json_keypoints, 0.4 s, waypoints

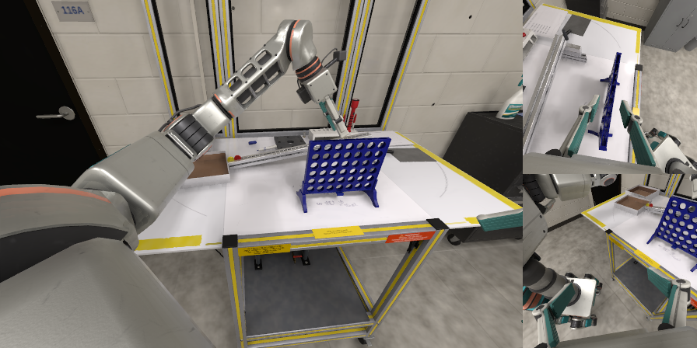R 435 -83 1157, -13 74 -66, 97 24 8, 144. L 716 254 1187, 41 -41 -82, -71 -71 0, 46. Camera 113 56 1410, 65 53 -55, 63 -78 0
{"right": {"points": [450.3, -170.9, 1237.2, 355.7, -102.0, 1151.1, 514.4, -63.1, 1163.8]}, "left": {"points": [666.9, 302.7, 1284.8, 692.3, 230.5, 1186.8, 738.9, 277.0, 1186.7]}}

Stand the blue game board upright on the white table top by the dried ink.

{"right": {"points": [450.6, -170.9, 1237.1, 355.9, -102.1, 1151.0, 514.6, -63.0, 1163.7]}, "left": {"points": [692.4, 271.6, 1221.9, 718.1, 199.4, 1123.9, 764.6, 245.9, 1123.9]}}
